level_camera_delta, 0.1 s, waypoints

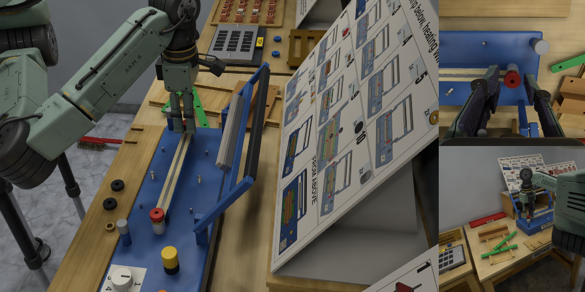R -86 544 740, 1 100 -1, 16 1 99, 36. Base. Camera 660, -2 64 77, 100 4 0

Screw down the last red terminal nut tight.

R500500500500501500464 B500501500
